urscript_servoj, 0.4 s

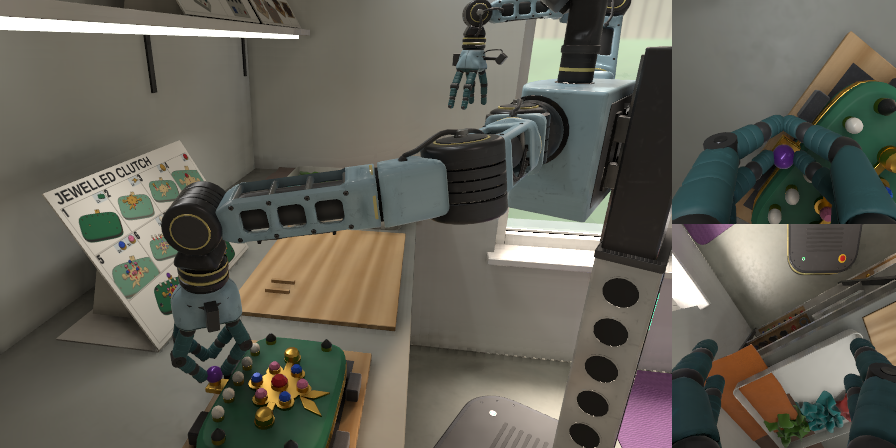R joints -1 140 24 114 -36 85 123, 365 -248 327, 0 0 -100, 0 100 0, 112, tips 19 -66 131, 19 66 131, -19 66 131, -19 -66 131. L joints 86 103 -96 67 -78 77 -154, 292 696 72, 13 -6 -99, -45 -89 0, 0, tips 19 5 130, 19 -6 131, -19 -16 131, -19 16 131. Torso joints 626. Base. Camera -167 1001 476, 58 -73 -36, -78 -62 0
servoj([-0.0142, 2.4519, 0.4151, 1.9899, -0.6296, 1.4786, 2.1473]) # right
rq_move(0) # right
set_thumb([0.019, -0.066, 0.131]) # right
set_index([0.019, 0.066, 0.131]) # right
set_middle([-0.019, 0.066, 0.131]) # right
set_ring([-0.019, -0.066, 0.131]) # right
servoj([1.4989, 1.7982, -1.6688, 1.1775, -1.3626, 1.3524, -2.6941]) # left
rq_move(255) # left
set_thumb([0.019, 0.005, 0.130]) # left
set_index([0.019, -0.006, 0.131]) # left
set_middle([-0.019, -0.016, 0.131]) # left
set_ring([-0.019, 0.016, 0.131]) # left
set_torso([0.626])
set_base([0.000, 0.000, 0.0000])

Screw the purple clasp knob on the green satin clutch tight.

servoj([1.4993, 1.7959, -1.6706, 1.1706, -1.3561, 1.3566, -2.7120]) # left
rq_move(242) # left
set_thumb([0.019, 0.015, 0.130]) # left
set_index([0.019, -0.015, 0.130]) # left
set_middle([-0.019, -0.016, 0.130]) # left
set_ring([-0.019, 0.017, 0.130]) # left
set_base([0.000, 0.000, 0.0002])
